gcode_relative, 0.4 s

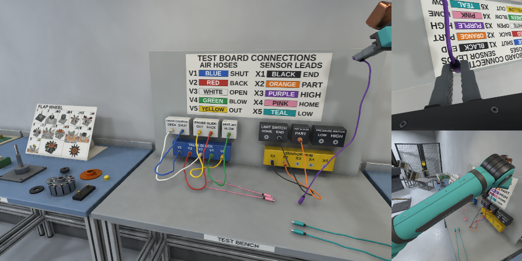R 711 58 538, 78 38 -49, -44 90 0, 13. Base. Camera -131 469 563, 94 14 -33, 14 -99 -1

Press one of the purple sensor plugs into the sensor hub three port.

G91 G1 X7.4 Y-14.8 Z-67.8 A0.4 B3.1 C1.1 S0.0
